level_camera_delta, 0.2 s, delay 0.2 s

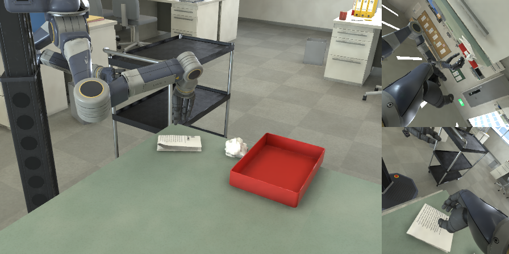R -36 547 1172, -11 99 -11, -3 10 99, 27, tips 15 26 124, 21 67 126, 4 67 125, -13 68 122, -27 70 109. L -195 487 1364, 100 -1 5, -5 9 99, 26, tips 15 -19 124, 15 -75 125, 6 -44 74, -10 -40 66, -21 -39 59. Camera 629, 1 44 90, 100 -3 0

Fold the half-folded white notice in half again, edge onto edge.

R500523503500500500501t500500500i500500500m500500500r500500500l500500500 L500500500500500500501t500500500i500500500m500500499r500500500l500500499
